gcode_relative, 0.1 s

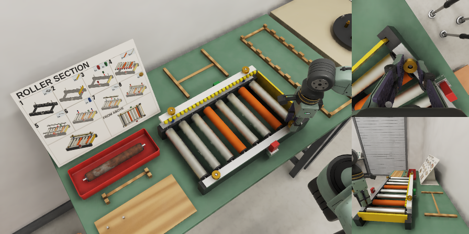R 476 -133 944, 0 0 -100, -78 62 0, 26. Base. Camera 236 486 1815, 46 -29 -84, -55 -84 -2

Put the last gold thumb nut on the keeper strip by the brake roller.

G91 G1 X0.7 Y-0.4 Z-0.2 A0.0 B0.0 C0.0 S40.9
